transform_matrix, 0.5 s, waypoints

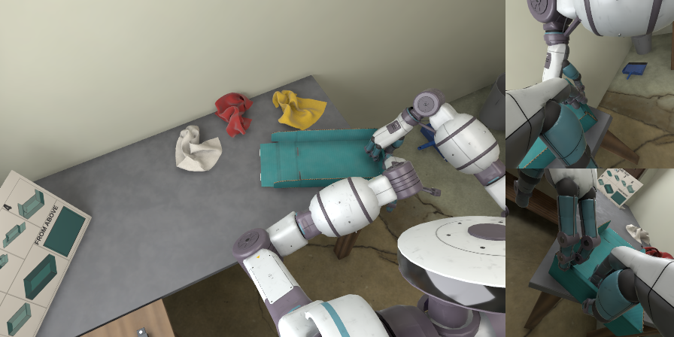R 685 -269 777, -1 -1 -100, 5 100 -1, 7, tips 21 46 153, 30 75 155, 6 73 154. L 542 -217 822, -3 2 -100, -89 46 3, 119, tips 22 20 148, 30 -137 150, 6 -137 150. Base. Camera 47 354 2007, 51 -12 -85, -29 -96 -4
right matrix: -0.999 0.049 -0.007 0.685 0.049 0.999 -0.009 -0.269 0.006 -0.009 -1.000 0.777; gripper: 0.007; thumb: 0.021 0.046 0.153; index: 0.030 0.075 0.155; middle: 0.006 0.073 0.154
left matrix: -0.459 -0.888 -0.030 0.542 -0.888 0.459 0.016 -0.217 -0.001 0.034 -0.999 0.822; gripper: 0.119; thumb: 0.022 0.020 0.148; index: 0.030 -0.137 0.150; middle: 0.006 -0.137 0.150
base: 0.000 0.000 0.000

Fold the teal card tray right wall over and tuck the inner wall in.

right matrix: -0.999 0.048 -0.010 0.687 0.048 0.999 -0.007 -0.269 0.010 -0.008 -1.000 0.775; gripper: 0.000; thumb: 0.022 0.052 0.151; index: 0.030 0.071 0.153; middle: 0.006 0.072 0.153
left matrix: -0.459 -0.887 -0.040 0.544 -0.888 0.459 0.019 -0.218 0.001 0.044 -0.999 0.821; thumb: 0.021 0.021 0.148; middle: 0.006 -0.139 0.151
